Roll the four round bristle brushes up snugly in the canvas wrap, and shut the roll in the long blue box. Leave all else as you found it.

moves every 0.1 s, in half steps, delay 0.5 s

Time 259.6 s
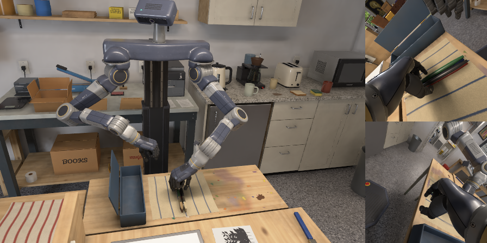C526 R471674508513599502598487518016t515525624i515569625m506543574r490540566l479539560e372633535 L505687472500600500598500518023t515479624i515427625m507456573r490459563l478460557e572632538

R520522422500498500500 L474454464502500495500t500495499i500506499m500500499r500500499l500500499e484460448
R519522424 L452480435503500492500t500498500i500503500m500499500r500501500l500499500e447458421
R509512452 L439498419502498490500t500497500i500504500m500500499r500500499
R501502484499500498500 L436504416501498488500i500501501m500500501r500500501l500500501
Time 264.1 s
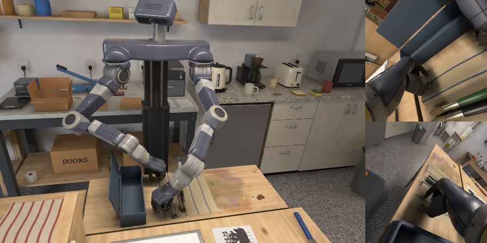C526 R480691491501600500598499519006t515531623i516562624m507543571r490540563l479539557e386635517 L488691444501600500598499519005t515467623i516437624m506457571r490460563l479461557e543622515

R501500502t500500501i499503501m499500507r500500506l500499505 Li500503500m500499498r500499499l500499499
Rt500498501i499504501m500500507r500500506l500499505 Lt500497499i500503499l500499499
Rt500501500i499500500 L499500503t500499500i500502500r499499499
Rt501505499i501495499m500500498r500500498l500500499 Li500500501m500500501r500499500
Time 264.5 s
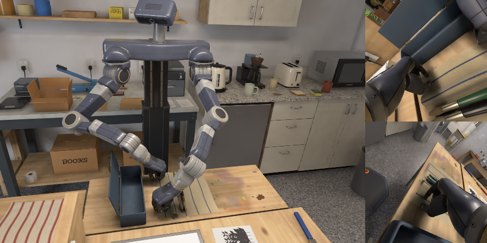C526 R480691491500600500598500519002t515534623i516559623m507543568r490540560l479540555e386635517 L488691444500600500598500519002t515465623i516439624m506457568r490460560l479461554e543622515

Ri501494499m500500497l501500497 Lt500502501i500498501m500500502r500500502l500501502
Rm500500497r500500497 Lt500500501i500499500m500500503r500500503
Rt500503499i500497499m500500497r500500497l501501497 Lt500496499i500503499m500500502r500500502
R499500503m500500497r500500497 Lm500500499r500500499l501500500
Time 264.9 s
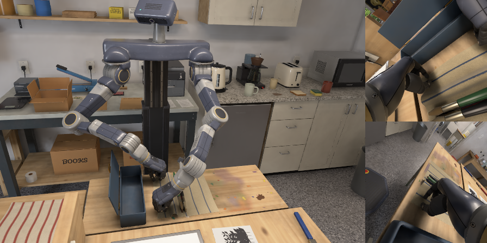C526 R480691491500600500598500519003t515534624i516562625m506543573r490540565l478539559e386635517 L488691444500600500598500519000t516462623i516442624m507456565r490459558l479459553e543622515

Ri500498500m500500497r500500497l500500498 L499502503l501499499
Rm500500497r500500497l500500498 L497500504501500502500t500497499r500499498l500499498
Rt499497502i499502502m500500506r500500505l500499505 Lm500500499
Ri499504501m500500506 Li500501500
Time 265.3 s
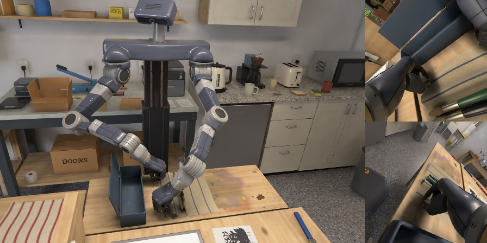C526 R480691491500600500598500519000t516538623i516557624m506543571r490540563l479539557e386635517 L488691444500600500598500519000t516462624i516442624m507456567r490459560l478460554e543622515

Rt500502500i500499500m500500504r499501504l500500503 Lr500500499
R498500501t501504499i501496499m500500497r499501498l500501498 Lm500500499
Rm500500497l501500497
Rm500500497r500500497l501500497
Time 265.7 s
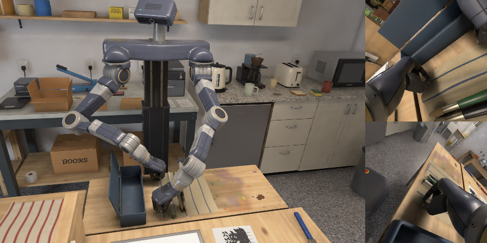C526 R479691491500600500598500519000t515540622i516555624m507543568r491540560l479540554e385635518 L488691444500600500598500519000t515459623i517446624m507456566r490458559l479459553e542622515

Rt500503499m500500497r500500497
Rm500500497l500500498
Rm500500497r500501497l500500498
Rm500500497l500501498
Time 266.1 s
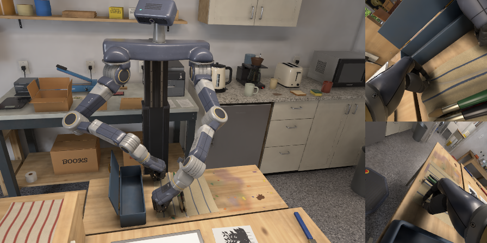C526 R479691491500600500598500519000t515541623i517554624m507543571r490541563l479540557e385635518 L488691444500600500598500519000t515459622i517446624m507456565r490458558l478459552e542622515

Rm500501498
Rm500501498r500501499l500501499
Rr500501499l500501499
R504490503 L505490504
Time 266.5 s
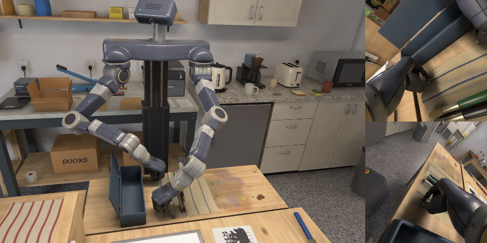C526 R479691491500600500598500519000t515541623i517553624m507543568r490540560l479539555e385635518 L488691444500600500598500519000t515458622i517446624m507456564r490458557l478459552e542622515

R511476503 L511476503
R514470506 L514468504
R514470506t500496502i499503502m500499505r500499505l501499504e505486479 L514468506
R511480503t500500502i500500502m500499510r500498509l501498507 L510478506t500501502i500500502m499501510r500502509l501502507
Ri500498501
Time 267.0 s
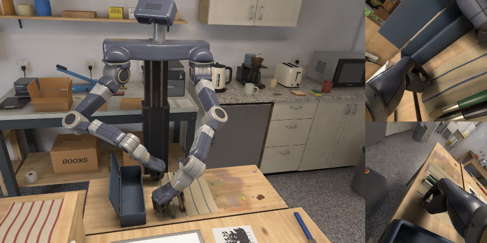C526 R479690491500600500598500519000t515541623i517553624m507544565r490542558l478541552e385635517 L488690444500600500598500519000t515458622i516446624m507456564r490458557l478459552e543622515

Rt500504500i500495499l500499504 Li500502501
Rt500505498i500494498m499501501r500500501l500500501 Lt500498501i500504500
R499498503t500508497i501491497m500500497r500500497l500500498 Lt500496499i501506498m500500499r500500499
Rt500505498i501495498 Lt501492497i502509497m501500497r500500497l500500498
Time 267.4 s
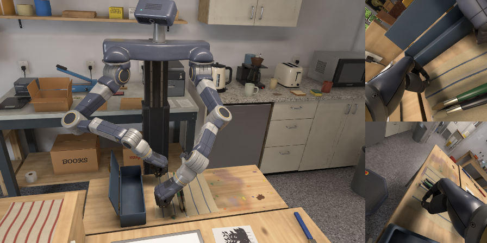C526 R482685491500600500598500519000t515540624i517555625m507544567r490541560l479540554e386633515 L491685444500600500598500519000t515458622i516446624m507456565r490458558l478459552e547621516

Rr500500498 Lt501492497i502509497r500500498l501500498
R501502502t501502499i501497499 Lt501494498i501506498
Rt501500500i500500499m500500501r500500501l500500501 L499502503t500499499i500501499m500500501r500500501l500500501
R502502504t500491500i499508500m500500503r500500502l500500502 Lt499509500i498491500m500500503r500500502
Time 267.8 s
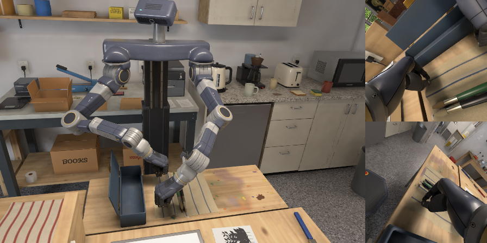C526 R482684491500600500598500519000t515541624i516553626m506544574r490540566l479539559e386633514 L491684444500600500598500519000t515460625i516446626m506457574r490460566l479461559e548621516

R502502504t500497500i499503500 L497502504t500504500i499495500l500500502
R502504504t500490500i499510500 Lt500510500i499489500
Rt500497500i499503500r500500501 L499502503t500503500i499497500l500500501
R501502502499500498500t500489500i499511500 L499502503499500503500t500510500i499490500
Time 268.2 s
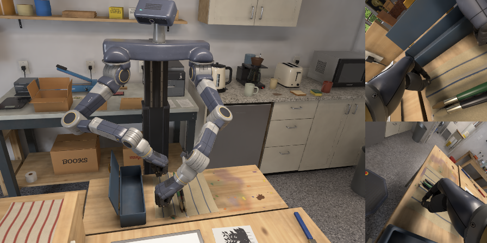C526 R482685491500600500598500519000t515541624i517553625m507543571r490540564l479539557e386633514 L491685444500600500598500519000t515459624i517448625m507457572r490460564l479461558e547621516

R501502502t500498500i500503500 L499502503t500503500i499498500
R502504504t500490500i500510500 L499502503t500510500i500490500
R502504504t500498500i500502500 L497504504t500502500i500498500
R502506504502500499500t500490500i499510500 L499508503t500510500i500490500
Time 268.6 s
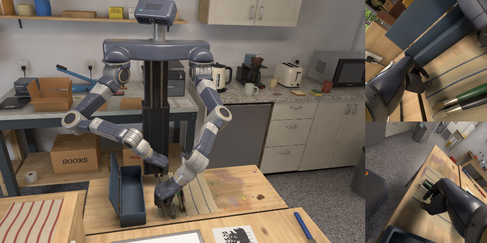C526 R482685492500600500598500519004t515533624i516561625m507543574r490540566l478539559e386633514 L490685444500600500598500519005t515467624i516439625m507457574r490460566l479461559e547621516

R501512502 L501512502
R501520502i500506500 L500518504
R501524502 L500524504
R501518502 L505518504
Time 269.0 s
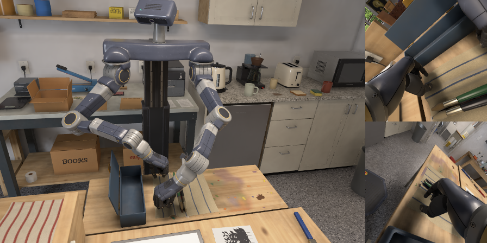C526 R482686492501600500598499519016t515525624i515569625m507543574r490540566l479539559e386634515 L490686444499600500598501519016t515475624i515431625m507457574r490460566l479461560e546622516

L511506503
L512506505
hold
hold
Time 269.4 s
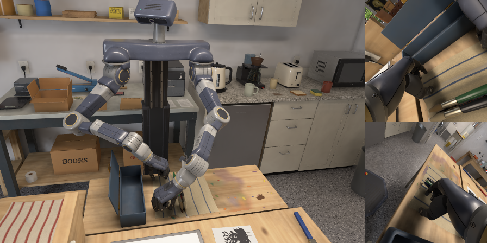C526 R483690492502600501598498519025t515519624i515575625m507543574r490540566l479539559e387636516 L490691444498600500598502519026t515482624i515425625m507457574r490460566l479461560e544623516

Lt500503501
Lt501504501
Lt501505501i500501500
Rt501502501i500498500 Lt500501501i500503500
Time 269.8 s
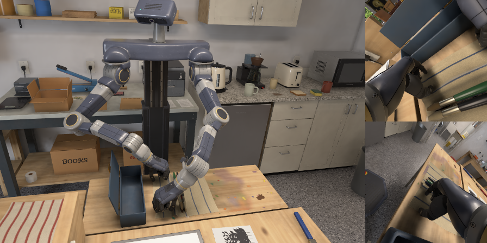C526 R483690492501600500598499519025t515519624i515575625m507543574r490540566l479539559e387636516 L490691445498600500598502519024t515479624i515424625m507457574r490460566l479461560e545623516

Rt500511500i500490500 Lt500491501i500511500
Rt500512500i500488500 Lt500490500i500512500
Rt500513500i500488500 Lt500488500i500512500
Rt501505499i501496499 Lt501487497i502511497m499500499r500500499l500500499
Rt502519494i503482494m500500498r500501498l500500499 Lt503472491i504523491m500500497r500500497l501500497
Rt504532487i506471486m500500497r500500497l501500497 L499508503t504463483i506532483
Rt504535484i506469484m500500497 Li505525487m500500497r500500497
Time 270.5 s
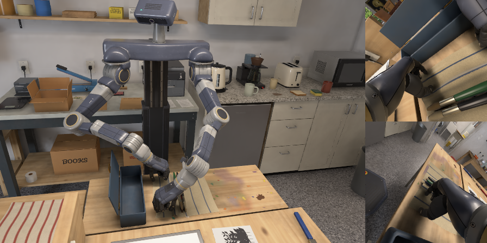C526 R483690492501600500598499519023t515519625i515573625m507543574r490540566l479539559e387636516 L491690444499600500598501519021t515478624i515428625m507457574r490460566l479461560e545623516

Rt504527487i505477487m500500497r500500497 Lt503474488i504522489m500500497r500500497l501500497
Rt504526488i505477488m500500497r500500497l501501498 Lt503476489i504520490m500500497
Rt503524489i504478489m500500497l501500498 Lt502478490i503518491m500500497r500500497
Rt503522491i504480491m500500497r500500497l500500498 Lt502483493i503514494m500500497r500500497l500500498
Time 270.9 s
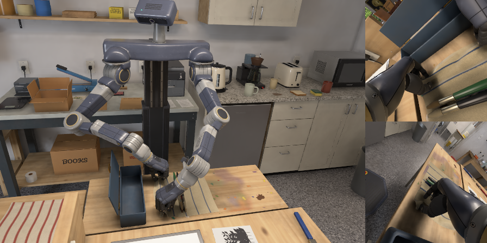C526 R483691492501600500598499519000t515536622i517554622m507543573r490540565l478539559e388636516 L491691445499600500598501519000t516461622i517447622m506457573r490460564l479461558e545624516

Rt502517493i503484493m500500497l500500498 Lt501489496i501509497m500500497l500500498
Rt502512496i502489496m500500497r500500497l500500498 Lt500494499i498504499m500500497r499499497
Rt501507498i501493498m500500497l500501498 Lt499497500i495501500m500500497l500499498
Rt500504500i500497500m500500497r499501498l500501498 Lt501498500i498500500m500499498l500499499
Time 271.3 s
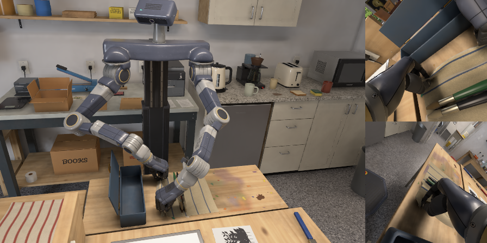C526 R483691492502600500598498519000t515539622i517553622m507543570r490540562l479540556e387636516 L491691445499600500598501519000t516461622i517448622m507457569r491460561l480461555e545624516

Rt500502500i499499500m500501498 Lt502500501i500499501r500498500l500499500
Rt500501500r499502500l500501500 Li499498501m500499502r500499501l500499501
Ri500500501m500500502l500500501 Lt501502501m500500503r500499503l500500502
Rt500499501i500501501m500500503r500501502l500500502 Lm500501504r500500503l500500503
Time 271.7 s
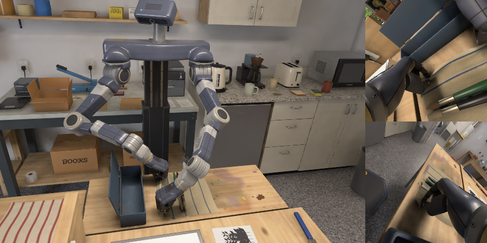C526 R483691492502600500598498519000t515539622i517553623m507544566r491540559l479540553e387636516 L491691445498600500598502519000t514461622i518448623m507457566r491460558l479461553e545624516

Rm499499504r500500503l500499503 Lm500501504r500501504l500501503
Rt500502500i500499499m499500504r500499503l501499503 L502504504t500499500i500501500m500500504l501501503
Rt501507498i501494497m500500501r500500501l501500501 L502502504t501495498i501505498m500500501r500500501l501500501
R501502502t501509497i501491497m500501498r500501498l500501498 Lt501492497i501508497m500500497r500499498l501499498
